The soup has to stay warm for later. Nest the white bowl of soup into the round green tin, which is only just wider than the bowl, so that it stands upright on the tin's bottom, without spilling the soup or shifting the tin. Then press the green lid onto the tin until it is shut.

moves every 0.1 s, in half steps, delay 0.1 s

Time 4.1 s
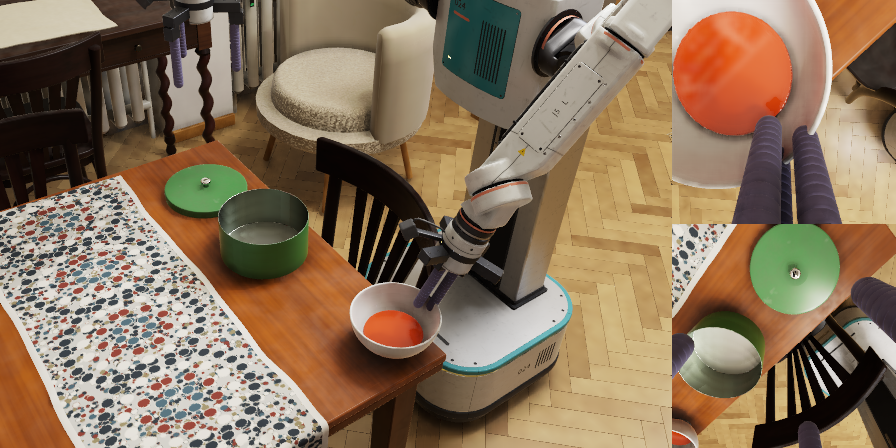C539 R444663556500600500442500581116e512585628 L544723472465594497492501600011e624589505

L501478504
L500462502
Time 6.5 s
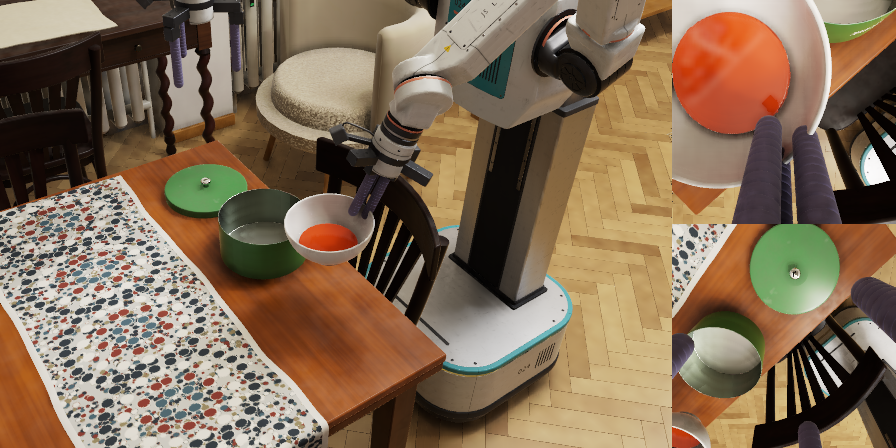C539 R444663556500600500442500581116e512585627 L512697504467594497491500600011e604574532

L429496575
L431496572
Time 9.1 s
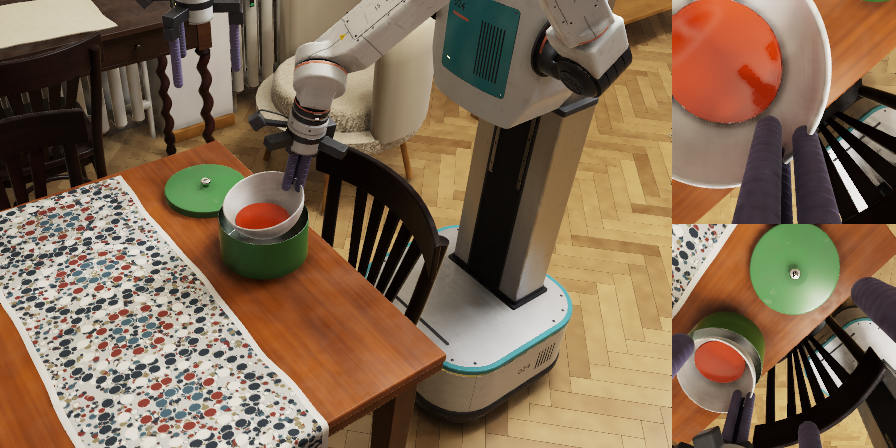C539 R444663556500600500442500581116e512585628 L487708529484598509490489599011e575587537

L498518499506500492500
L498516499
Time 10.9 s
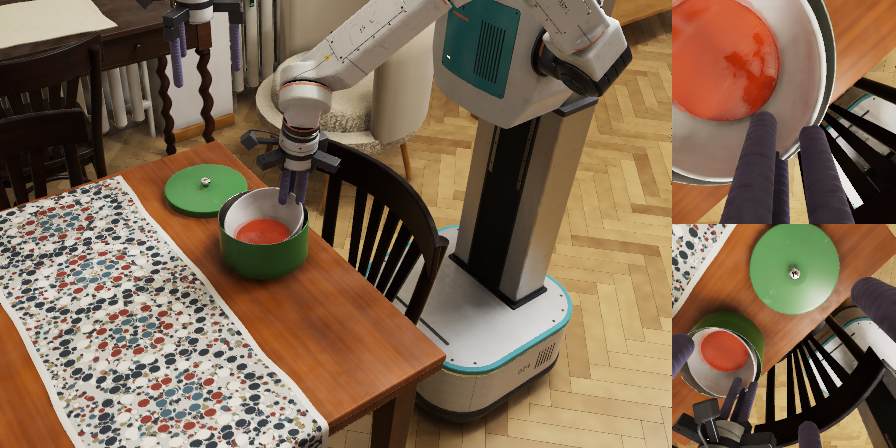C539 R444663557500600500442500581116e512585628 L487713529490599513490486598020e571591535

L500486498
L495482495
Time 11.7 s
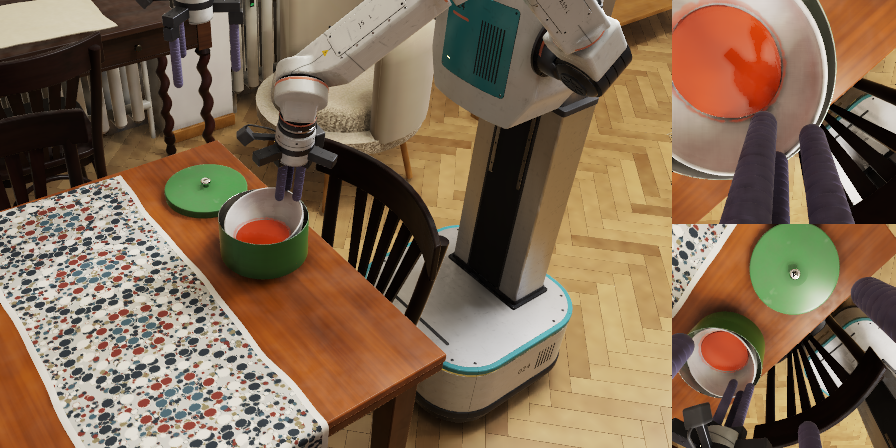C539 R444663557500600500442500581116e512585628 L485710528490599513490486598020e571591534

hold
hold
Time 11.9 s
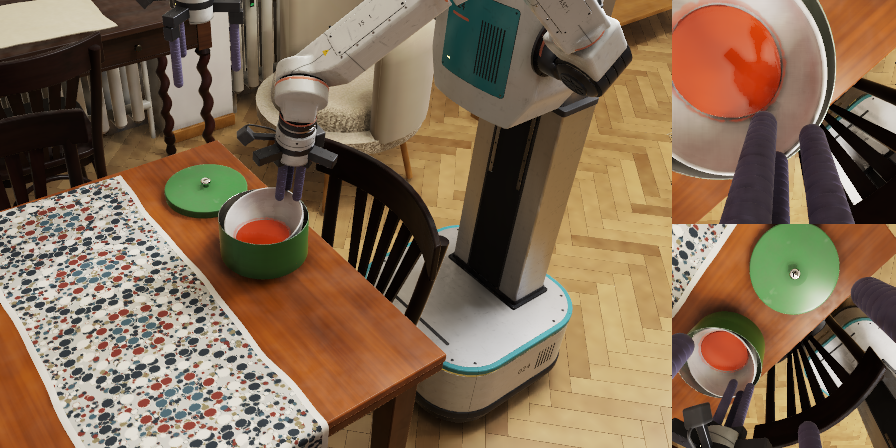C539 R444663557500600500442500581116e512585628 L485710528490599513490486598020e571591534

hold
L500502502
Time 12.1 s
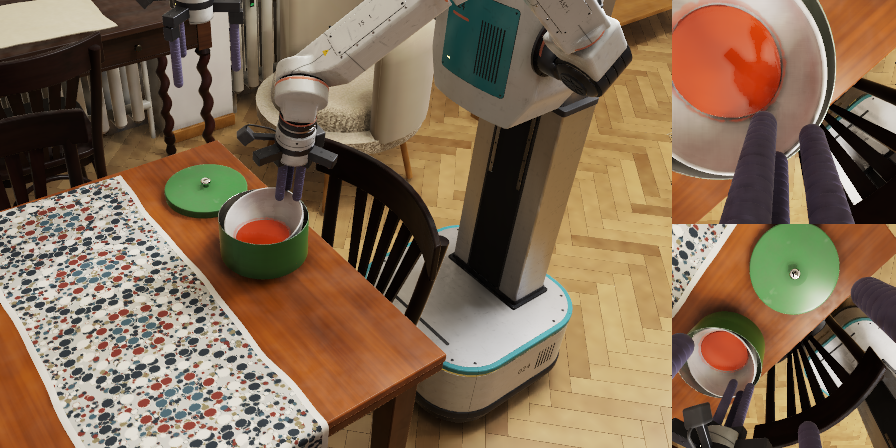C539 R444663557500600500442500581116e512585628 L485710528490599513490486598020e571591534

L499508502
L500510502
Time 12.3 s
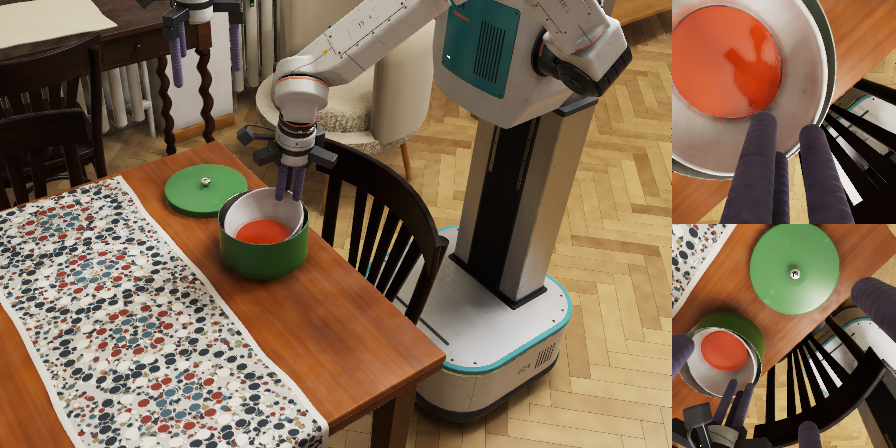C539 R444663557500600500442500581116e512585628 L485711528490599513490486598020e571591534

L502510500
L502508501
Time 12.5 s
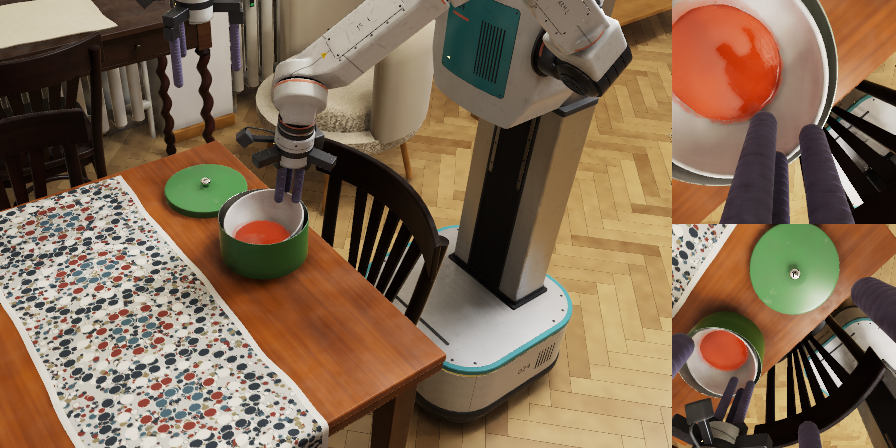C539 R444663557500600500442500581116e512585628 L485712528490599513490486598020e570592534

L502506501
L502504501
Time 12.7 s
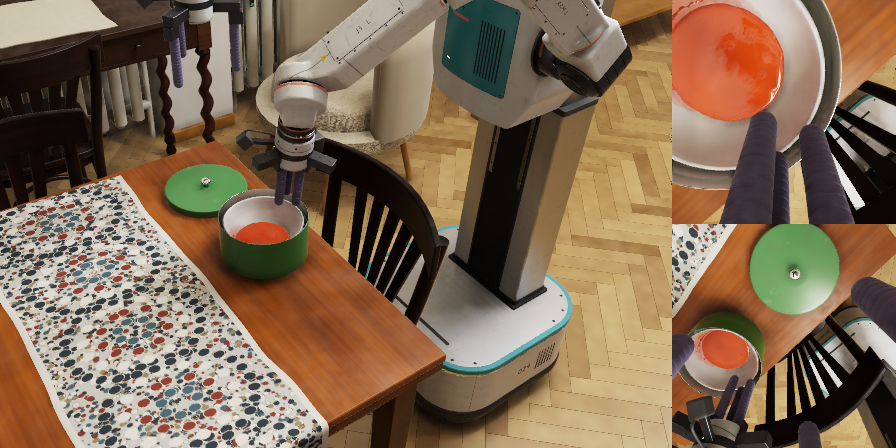C539 R444663557500600500442500581116e512585628 L485713528490599513490486598020e570592534

hold
L500492500
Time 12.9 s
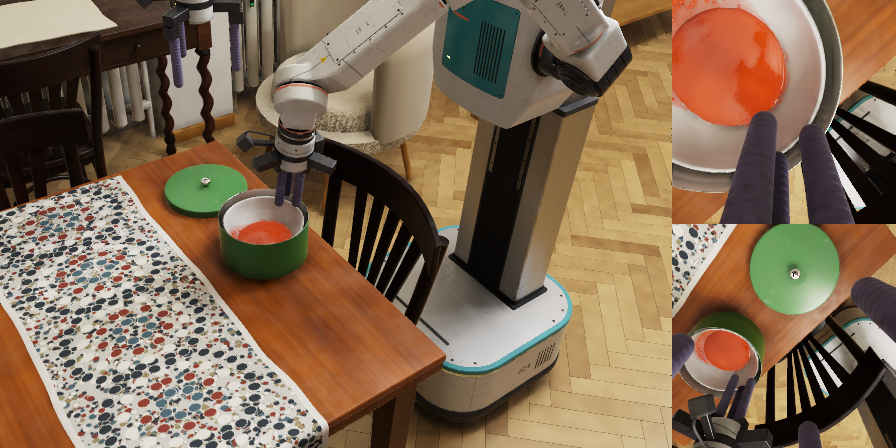C539 R444663557500600500442500581116e512585628 L485714528490599513490486598020e570592534

L500484500
L502486501
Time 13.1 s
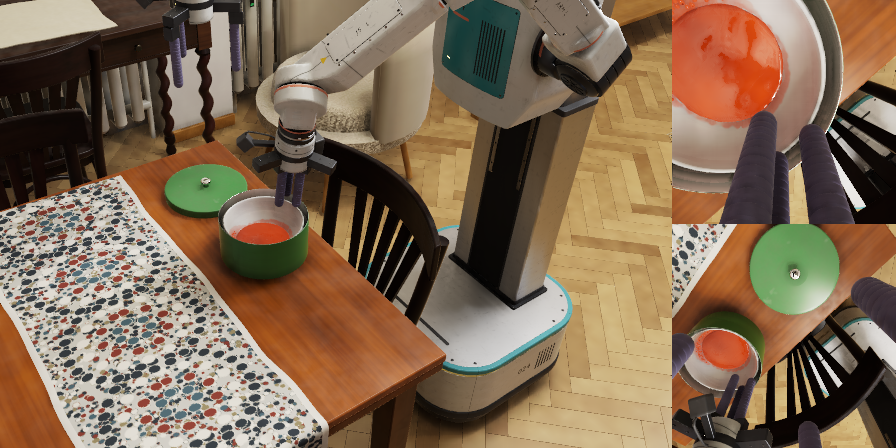C539 R444663557500600500442500581116e512585628 L485713528490599513490486598020e570592534

hold
hold
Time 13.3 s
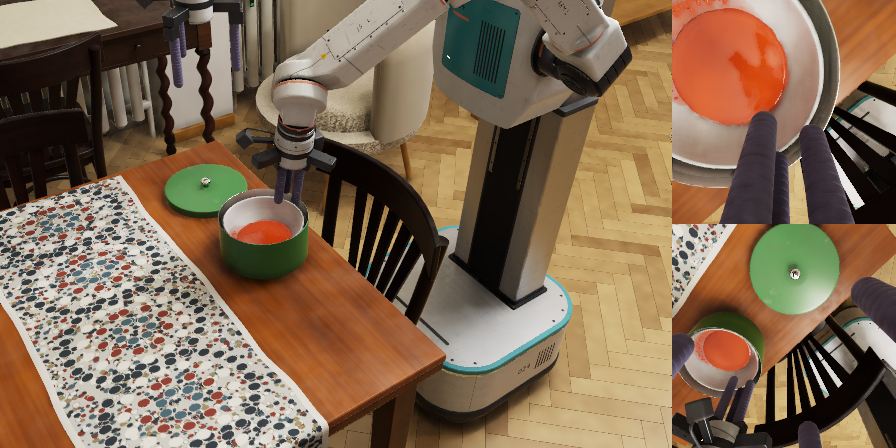C539 R444663557500600500442500581116e512585628 L485712528490599513490486598020e570591534

hold
R502508501500486500490 L502488500
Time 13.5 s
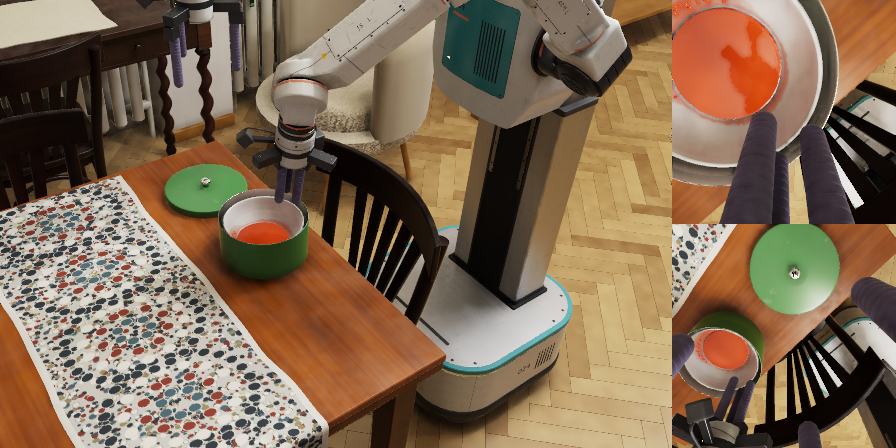C539 R444663557500600500442500581116e512585628 L485712528490599513490486598020e570591534

R503518503500472500479 L502472501
R502536508500466500500 L508452500
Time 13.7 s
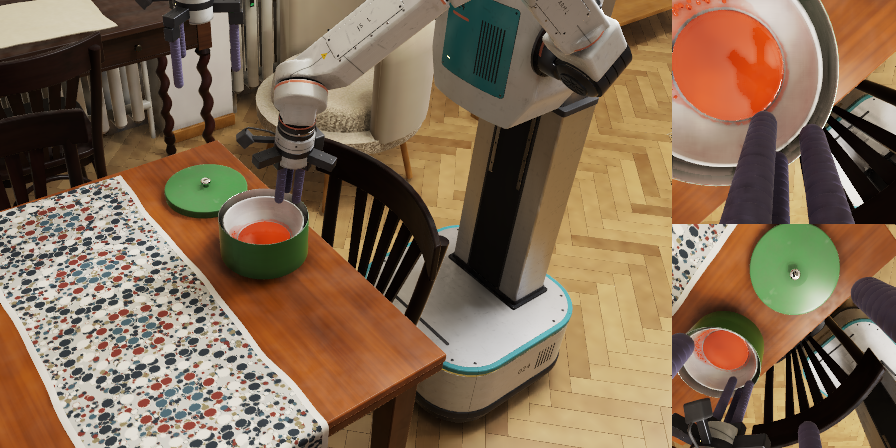C539 R444664557500600500436500577115e511585628 L485710528490599513490486598020e572590535

R500554510500466500476 L520442497500500502509
R498574511498466500500 L545450489
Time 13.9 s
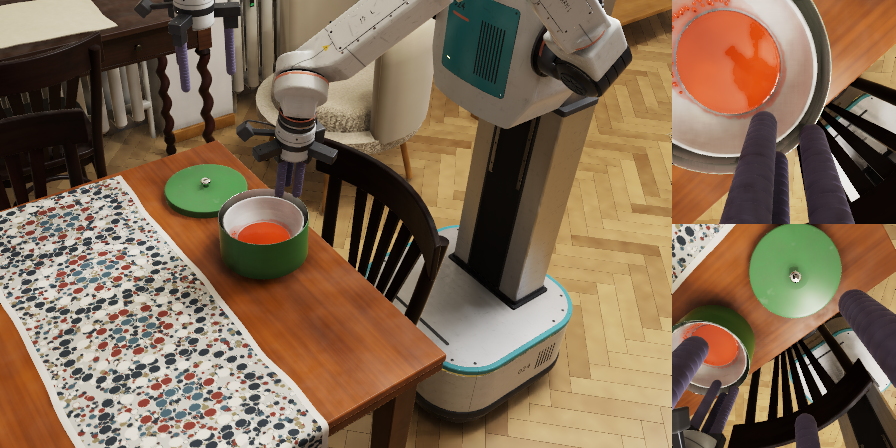C539 R444669557500600500426500568090e509586629 L486705528490599513490486598020e576587535

R498586511498466500490 L570468481500500500519
R498592511500468500500 L589484475
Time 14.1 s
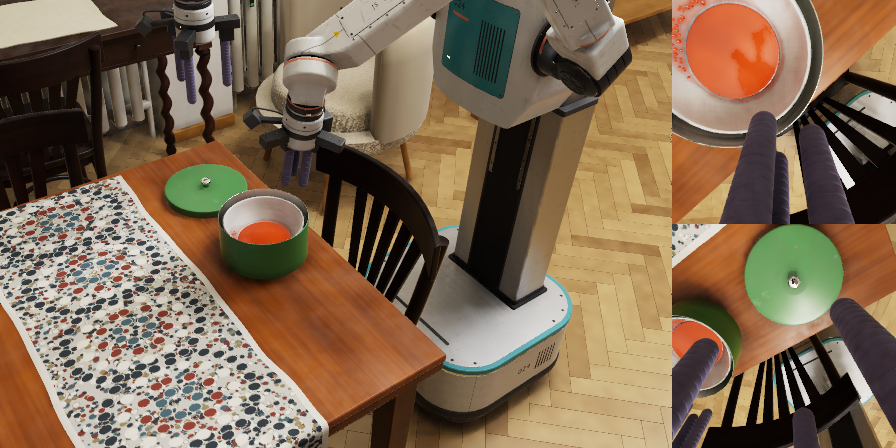C539 R443678559501600500418501557080e506588630 L492700526489598513490486598032e582583534

R499592513500468502490 L600492472500500498511
R499590513499466502500 L607496472
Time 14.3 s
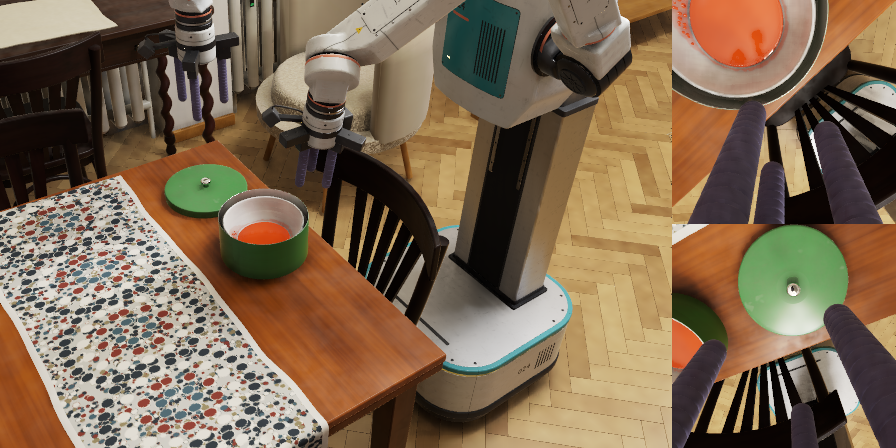C539 R443688560501600500412500547070e503591630 L502699523489599513490486598045e590579533

R499588513498466500489 L607496472500500498510
R498578511500468500500 L595496477
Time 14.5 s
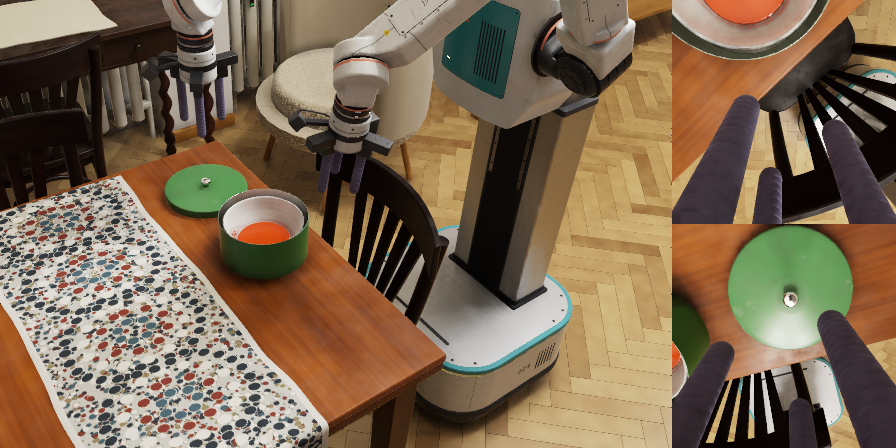C539 R443698561500600500406500535060e499594630 L513699520489599513490486598055e599576531

R498564509500468500490 L580496481501502498510
R498542507498476500500 L556496486
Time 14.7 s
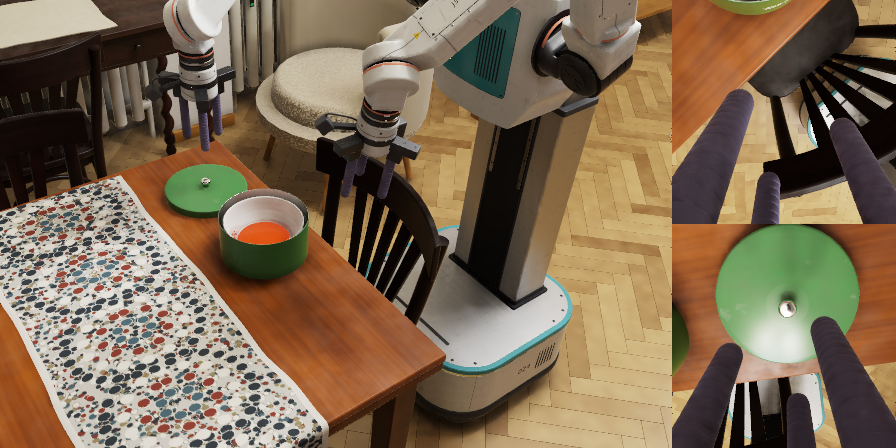C539 R443707562501600500403500523049e496597630 L523698518489599513490486598065e607574530

R499524504499488502500 L535498492500500498500
R501510504500494502500 L518498496
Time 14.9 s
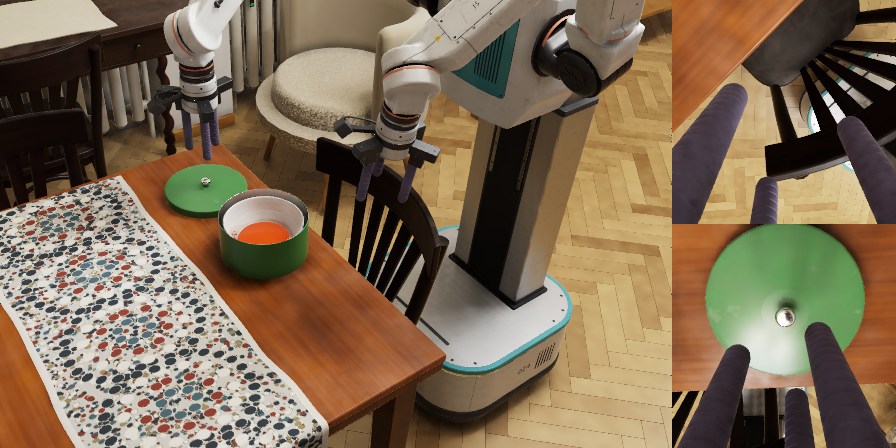C539 R442711562501600500401501515044e495598630 L528698516489598514490485598070e610574530

R503502503500498500500
hold
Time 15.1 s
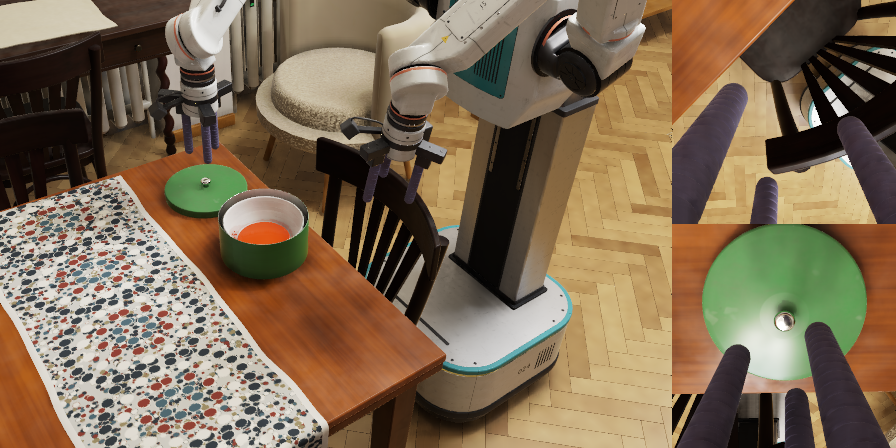C539 R442712563500600500401500513044e494598630 L530698516490599514490485598070e610574530

hold
hold
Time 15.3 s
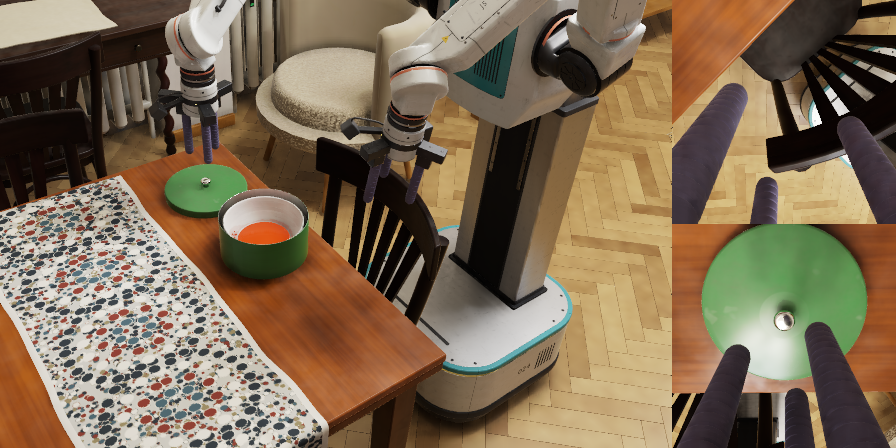C539 R442712562500600500401500514044e494598630 L530698516490599514490485598070e610574530

hold
R501496504
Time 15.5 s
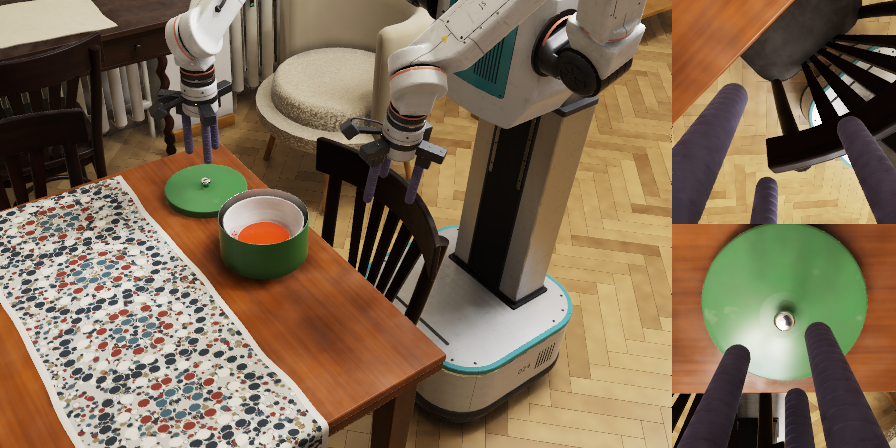C539 R442712562500600500401500514044e494598630 L529698516490599514490485598070e610574530

R503496503
hold
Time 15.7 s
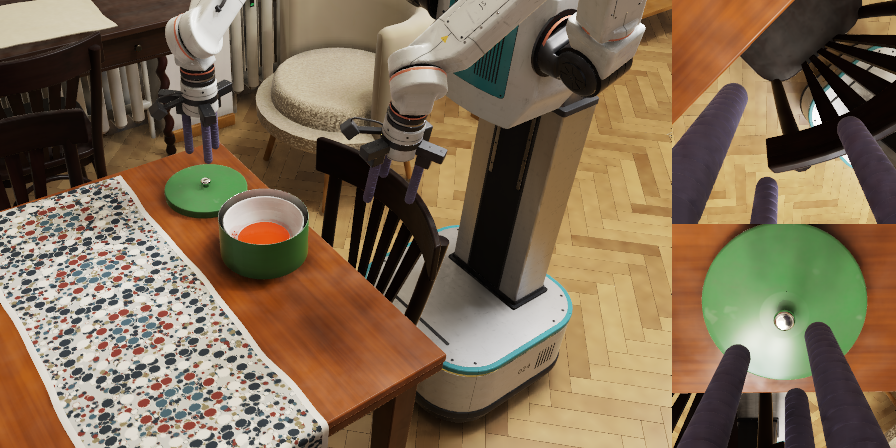C539 R442712563500600500401500514044e495598630 L530698516490599514490485598070e610574530

hold
R500496502
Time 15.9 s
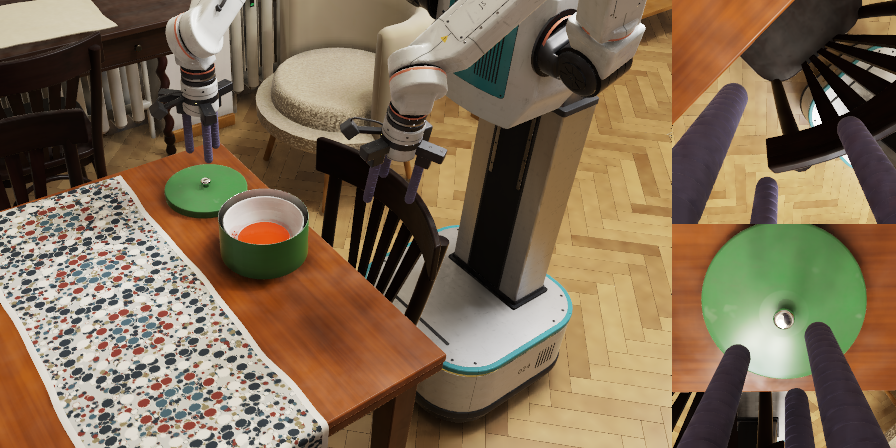C539 R442712563500600500401500514044e495598630 L529698516490599514490485598070e610574530

hold
R500502502
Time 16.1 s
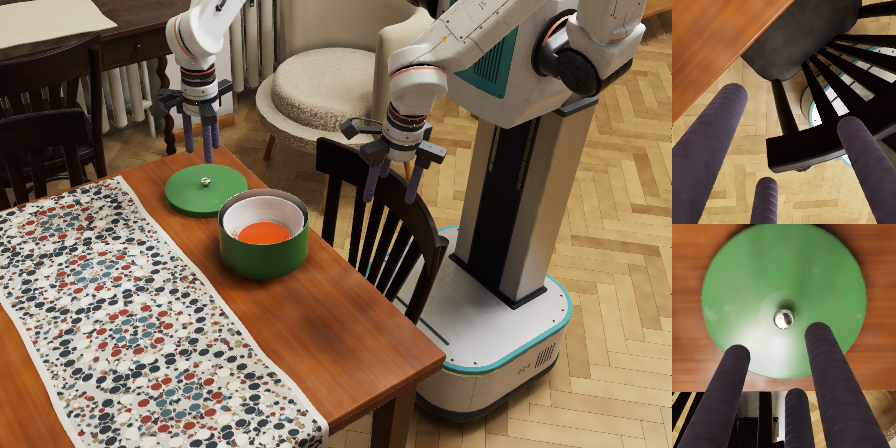C539 R442712563500600500401500514044e495598631 L529698516490599514490485598070e610574530

R500512502
R500528500
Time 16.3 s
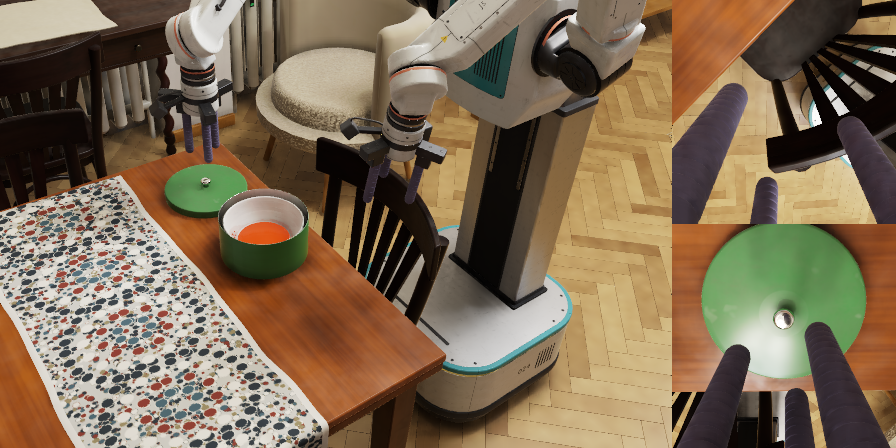C539 R442712563500600500401500514044e494598630 L529698516490599514490485598070e610574530

R500548500500500502500
R500558500
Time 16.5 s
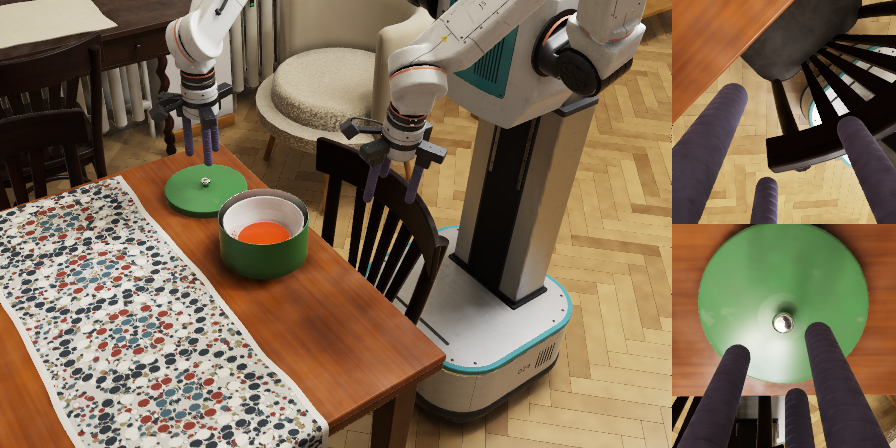C539 R442716563500600500401500514044e493601628 L530698516490599514490486598070e610574530

R500562500
R500550500
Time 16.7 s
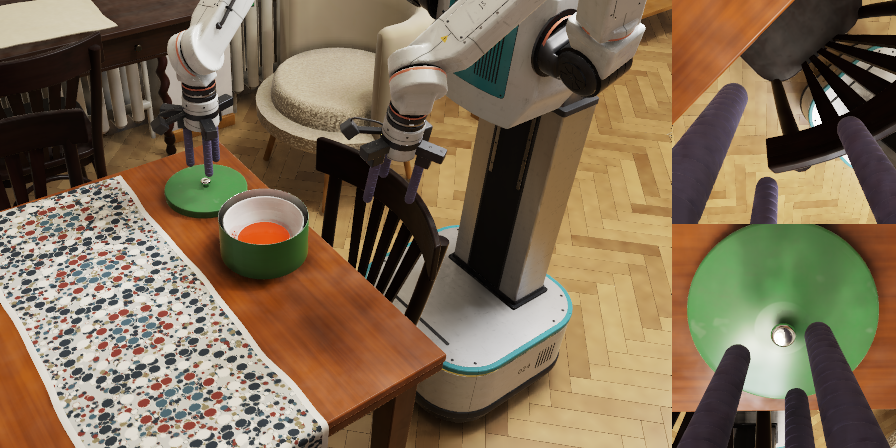C539 R442723562500600500401500514044e492604626 L529698516490599514490485598070e610574530

R502534501
R500516502
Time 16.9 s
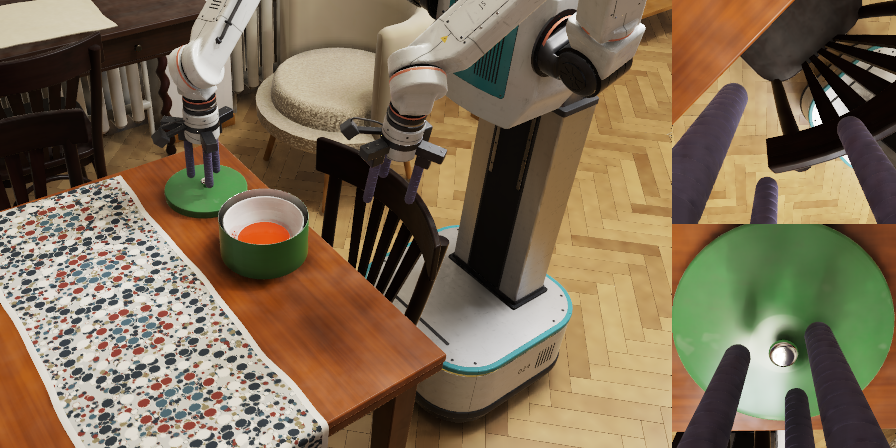C539 R442729562500600500401500514044e491606625 L529698516490599514490485598070e610574530

hold
R500498502
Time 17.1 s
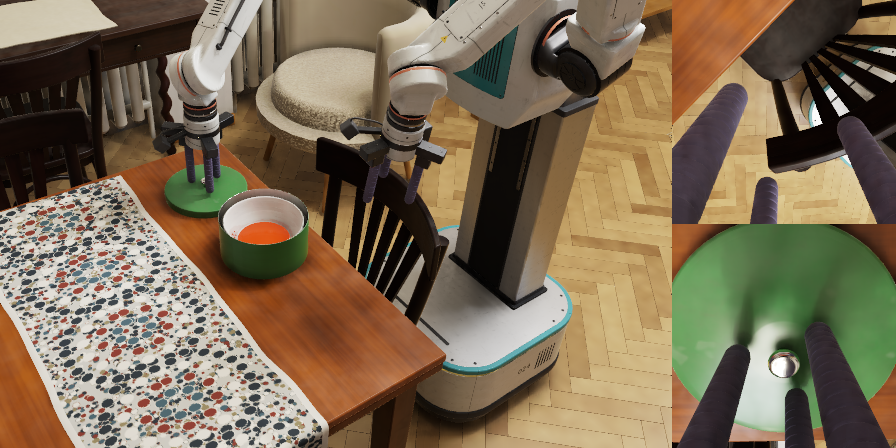C539 R442730562500600500401500514044e491607625 L529698516490599514490486598070e610574530

R502498501500500500460
R502498501500500500460
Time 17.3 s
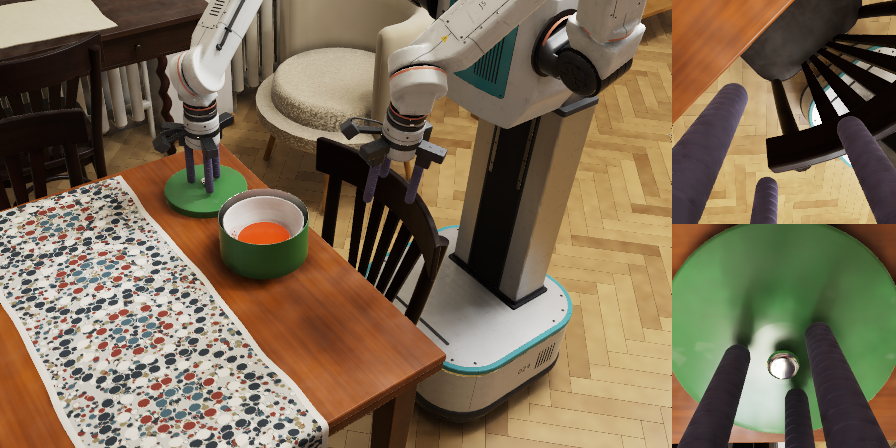C539 R442730562500600500401500514044e491607625 L530698516490599514490486598070e610574530

R502498501500500500460
R500498502500500500475
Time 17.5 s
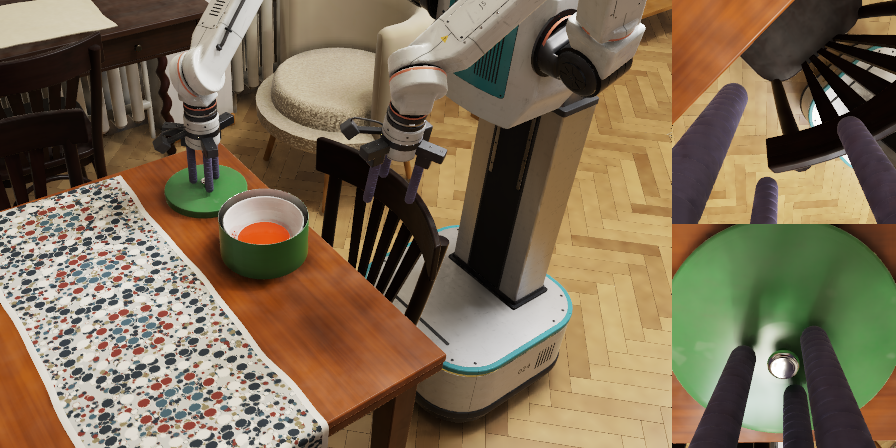C539 R442730562500600500401500514020e491607625 L529698516490599514490485598070e610574530

hold
hold
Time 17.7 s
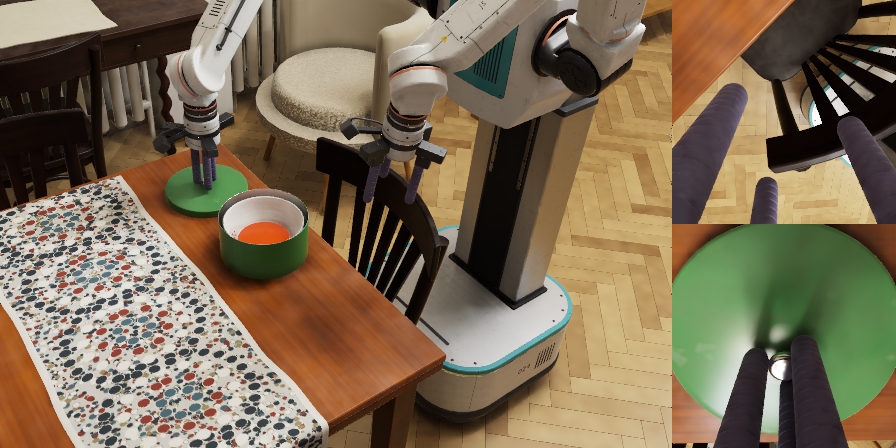C539 R442730562500600500401500514020e491607625 L529698516490599514490485598070e610574530

hold
hold
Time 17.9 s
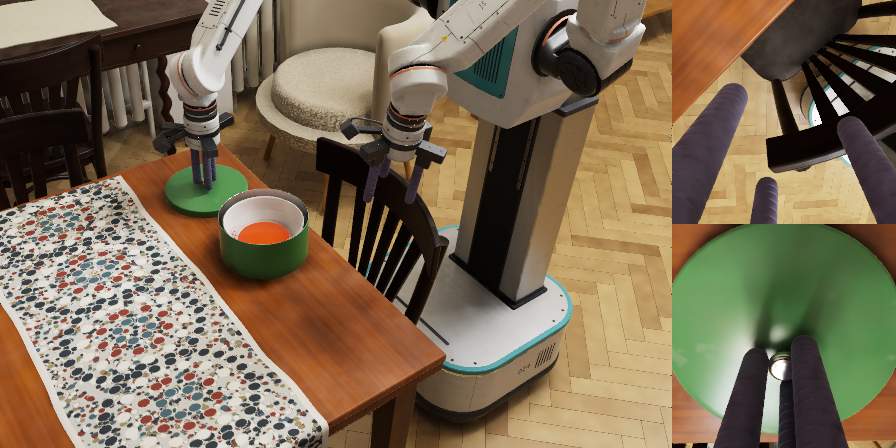C539 R442730562500600500401500514020e490607625 L529698516490599514490485598070e610574530

R502488501
R502476501
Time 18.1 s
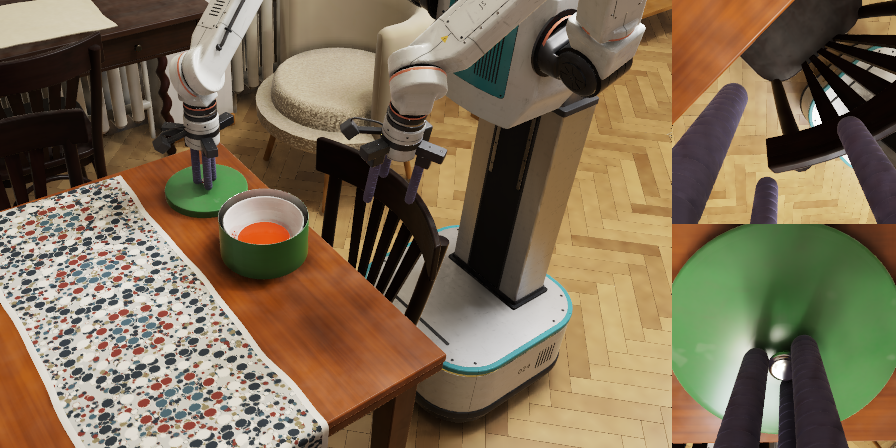C539 R442730563500600500401500514020e491606625 L529698516490599514490485598070e610574530

R500460500
R500448502
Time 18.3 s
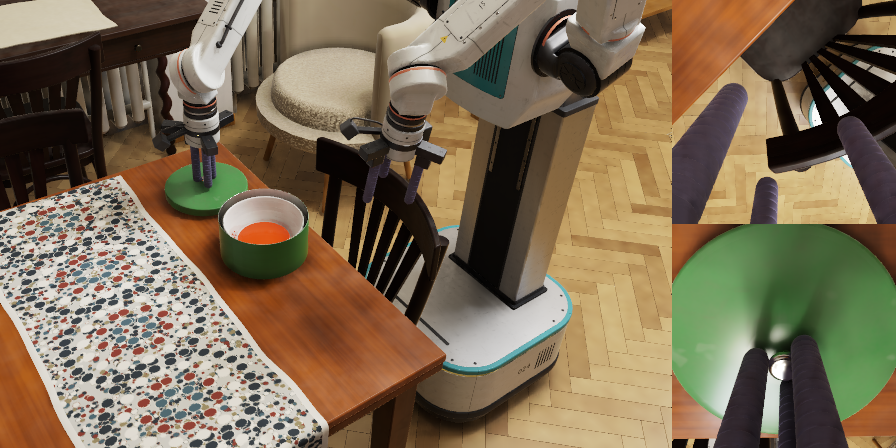C539 R442727562500600500401500514020e492604626 L529698516490599514490485598070e610574530

R502454501
R502470501
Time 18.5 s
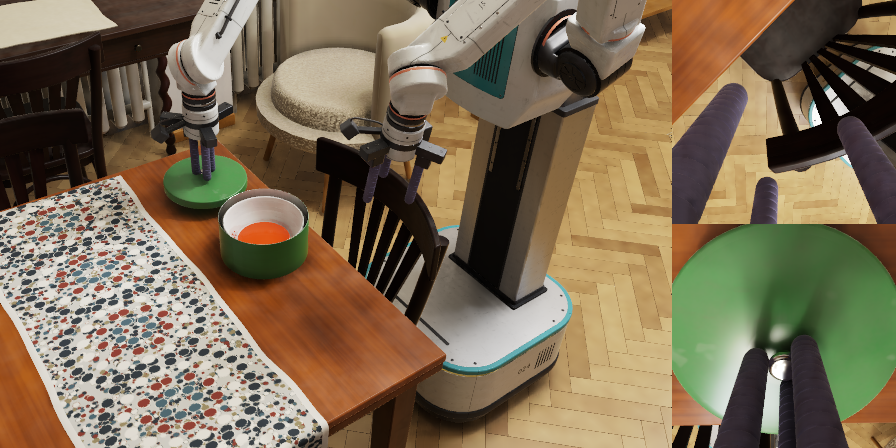C539 R442721562499600500401499514020e493602627 L529698516490599514490485598070e610574530

R500486502
hold
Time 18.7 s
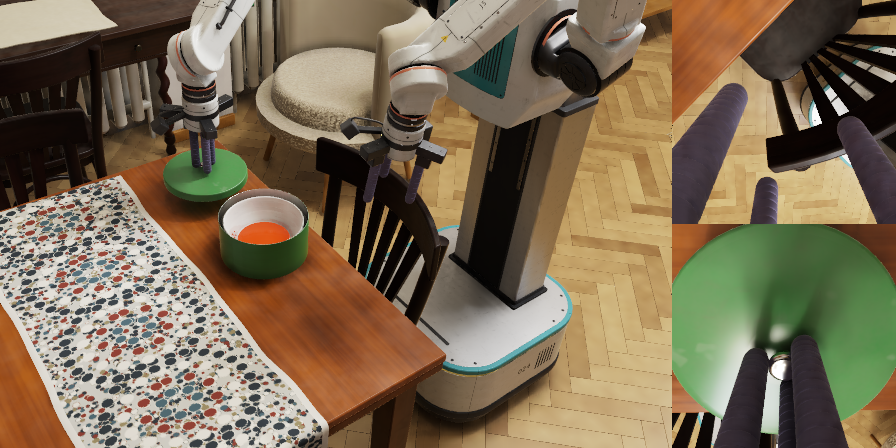C539 R442719562500600500401500514020e493601628 L530698516490599514490485598070e610574530

hold
hold
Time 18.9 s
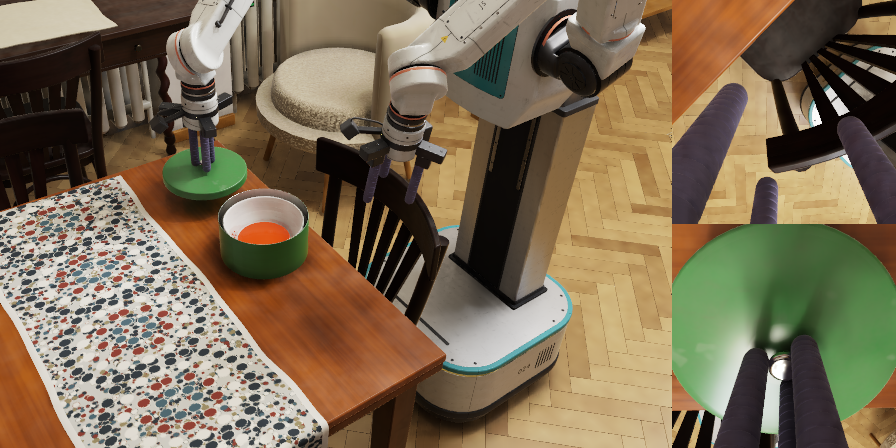C539 R442719562500600500401500514020e493601628 L529698516490599514490485598070e610574530

R504486499
R507474494498500500500
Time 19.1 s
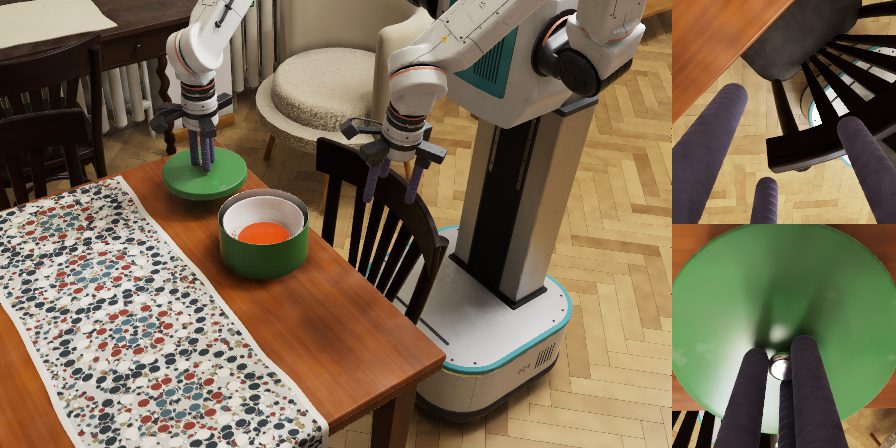C539 R442719563500600500401500514020e493601628 L529698516490599514490485598070e610574530

R511456487
R516442482
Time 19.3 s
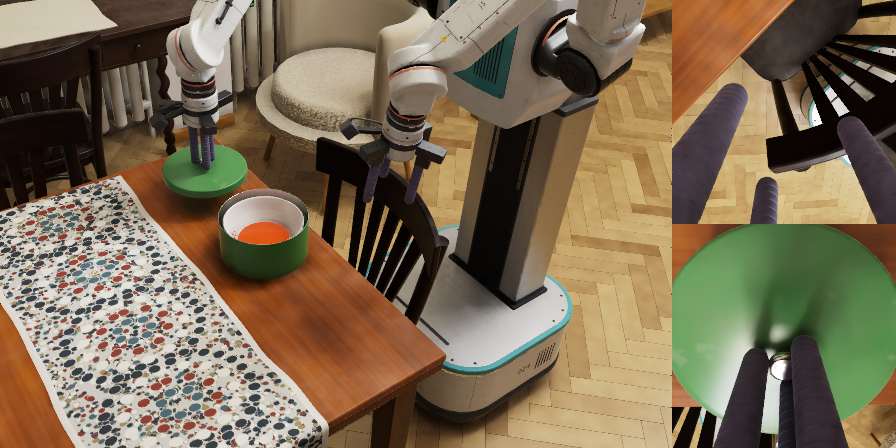C539 R443716561500600500401500514020e495599628 L529698516490599514490485598070e610574530

R527438467
R540450451
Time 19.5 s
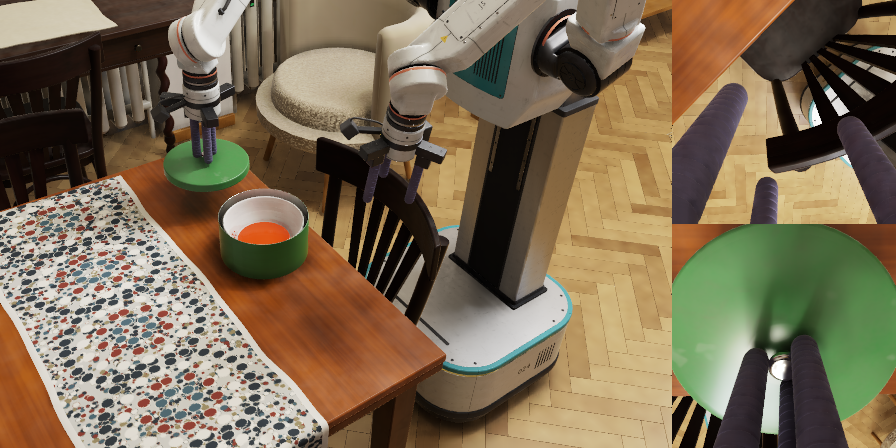C539 R444709559499600499401500514020e498596628 L529698516490599514490485598070e610574530

R550470435
R558490424
